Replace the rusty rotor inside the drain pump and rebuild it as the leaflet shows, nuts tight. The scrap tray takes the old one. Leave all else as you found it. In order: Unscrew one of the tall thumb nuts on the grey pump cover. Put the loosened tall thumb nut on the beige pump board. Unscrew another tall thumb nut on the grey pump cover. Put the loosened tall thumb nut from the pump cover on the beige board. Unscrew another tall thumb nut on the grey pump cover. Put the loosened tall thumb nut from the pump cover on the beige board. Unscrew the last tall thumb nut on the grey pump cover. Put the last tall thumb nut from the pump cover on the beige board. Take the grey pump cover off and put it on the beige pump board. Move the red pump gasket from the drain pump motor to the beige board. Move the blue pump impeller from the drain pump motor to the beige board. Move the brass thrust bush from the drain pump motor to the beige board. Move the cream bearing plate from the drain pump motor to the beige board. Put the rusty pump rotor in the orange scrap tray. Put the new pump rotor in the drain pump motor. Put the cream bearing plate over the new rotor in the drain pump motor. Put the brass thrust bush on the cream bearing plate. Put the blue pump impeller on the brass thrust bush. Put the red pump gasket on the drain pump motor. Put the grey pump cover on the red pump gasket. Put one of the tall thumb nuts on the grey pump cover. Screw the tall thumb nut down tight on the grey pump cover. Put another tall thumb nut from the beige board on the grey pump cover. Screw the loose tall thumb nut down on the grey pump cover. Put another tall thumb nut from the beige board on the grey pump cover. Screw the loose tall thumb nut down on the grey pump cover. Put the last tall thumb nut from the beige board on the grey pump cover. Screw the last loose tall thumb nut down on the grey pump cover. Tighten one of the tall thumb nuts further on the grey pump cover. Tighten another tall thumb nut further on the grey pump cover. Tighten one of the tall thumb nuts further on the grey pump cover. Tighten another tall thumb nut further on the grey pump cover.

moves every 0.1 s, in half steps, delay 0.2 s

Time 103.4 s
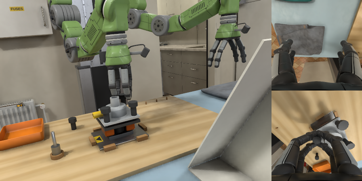C514 R485539398500600501490501400000t519496645i518505646m482505645r482495645e443504456 L591531459500600500408500460126t518574647i518426647m482426647r482574647e534487508

R497496502500418500500t500527483i500461471m500462472r500538472
R497496502499396498500t500524485i500464474m500465475r500535475
R497496502499388498500t499527481i500460469m500462470r500539470
R498496501500386500500t499530478i500456464m500458465r500543465
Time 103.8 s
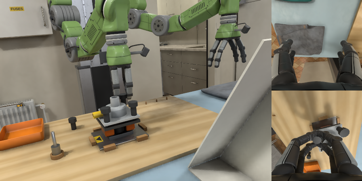C514 R485539398500600501538501407000t519496645i518505646m482504645r482495645e442504456 L591531459500600500408500460126t518574647i518426647m482426647r482574647e534487508

R498498501500386500500t500532477i500454461m500456462r500545462
R498496501500386500500
R497496502500384500500
R498498501500386500500r500544462
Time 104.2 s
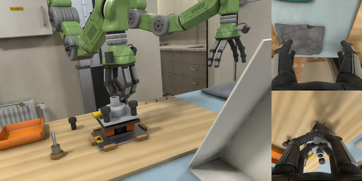C514 R485539398500600500595500469000t519496645i518505646m482504645r482495645e442502456 L591531459500600500408500460126t518574647i518426647m482426647r482574647e534487508

R498498501500386500500
R497498502500386500500
R497498502500386500500
R497498502500386500500
